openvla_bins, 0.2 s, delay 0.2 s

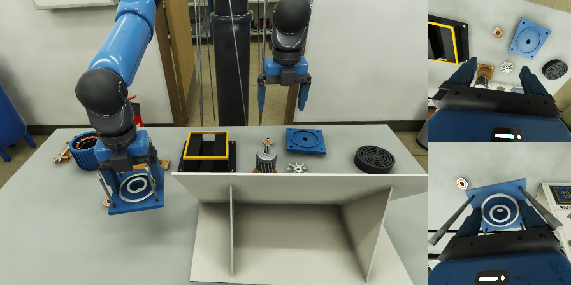R -170 88 555, 6 77 63, 99 -13 7, 83. L 178 -100 669, 6 78 63, 100 -2 -7, 94. Camera 525, -6 -78 -63

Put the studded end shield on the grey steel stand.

135 121 134 128 130 130 209 128 128 128 128 128 128 255
